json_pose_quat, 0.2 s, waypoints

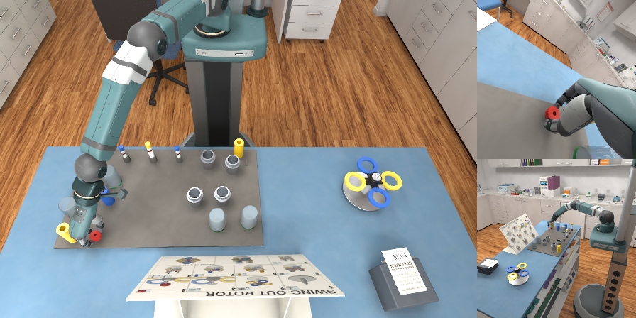R 745 -332 25, 0 0 -100, 89 -45 0, 12, tips 15 27 124, 15 67 125, 6 43 71. Base. Camera 1039 51 862, -56 5 -83, 2 100 4
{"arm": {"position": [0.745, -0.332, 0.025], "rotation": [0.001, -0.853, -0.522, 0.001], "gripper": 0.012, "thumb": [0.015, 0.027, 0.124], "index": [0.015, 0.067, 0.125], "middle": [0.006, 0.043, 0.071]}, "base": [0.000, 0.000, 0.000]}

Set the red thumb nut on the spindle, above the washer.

{"arm": {"position": [0.745, -0.332, 0.034], "gripper": 0.000, "thumb": [0.016, 0.040, 0.121], "index": [0.017, 0.056, 0.122], "middle": [0.006, 0.043, 0.069]}}
